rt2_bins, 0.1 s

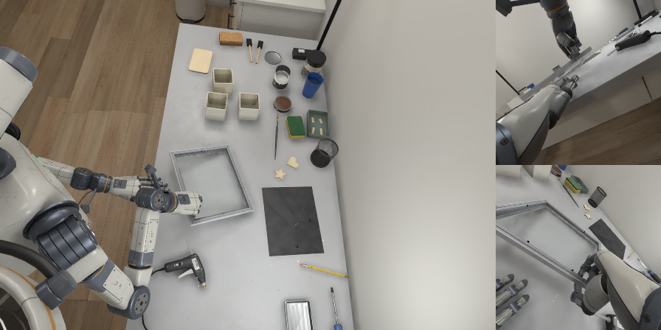R 343 -175 817, -3 2 -100, 91 -41 -4, 3, tips 17 35 106, 18 60 108, 6 45 63, -10 42 56, -22 42 51. L 263 -32 727, 29 -39 -87, -67 56 -48, 29, tips 55 -104 74, 27 -143 97, 5 -154 102, -17 -145 97, -40 -123 85. Camera 158 -465 1821, 40 24 -88, 71 -69 14

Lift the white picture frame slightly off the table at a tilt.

0 128 128 131 129 131 128 255 128 128 128 128 128 128 128 128 128 128 128 128 128 128 128 139 120 128 128 128 128 176 128 128 128 128 128 128 128 128 128 128 128 128 128 128 128
